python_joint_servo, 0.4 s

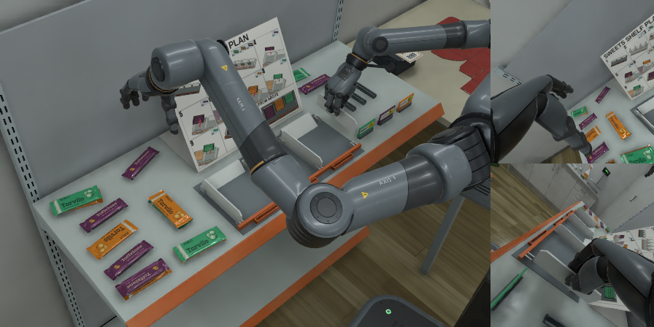R joints 29 60 -44 106 90 -55 -49, 515 -164 80, 4 4 -100, 14 99 5, 0, tips 17 39 123, 24 54 125, 6 53 124, -13 42 57. L joints 44 78 -19 91 80 -76 9, 635 433 398, 1 0 -100, -98 18 -1, 96, tips 17 13 122, 29 -106 123, 6 -107 125, -18 -107 121. Torso joints 798. Base. Camera -44 1028 1194, 41 -55 -73, -78 -63 3
right.servo_j([0.512, 1.045, -0.769, 1.857, 1.572, -0.951, -0.852])
right.gripper.move(0.000)
right.move_thumb(0.017, 0.039, 0.123)
right.move_index(0.024, 0.054, 0.125)
right.move_middle(0.006, 0.053, 0.124)
right.move_ring(-0.013, 0.042, 0.057)
left.servo_j([0.770, 1.363, -0.335, 1.588, 1.397, -1.320, 0.148])
left.gripper.move(0.096)
left.move_thumb(0.017, 0.013, 0.122)
left.move_index(0.029, -0.106, 0.123)
left.move_middle(0.006, -0.107, 0.125)
left.move_ring(-0.018, -0.107, 0.121)
torso.move(0.798)
base.move(0.000, 0.000, 0.000)

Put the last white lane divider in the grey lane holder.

right.servo_j([0.494, 1.031, -0.800, 1.917, 1.498, -0.916, -0.778])
right.move_thumb(0.020, 0.064, 0.112)
right.move_index(0.023, 0.040, 0.119)
right.move_middle(0.006, 0.041, 0.118)
right.move_ring(-0.013, 0.041, 0.057)
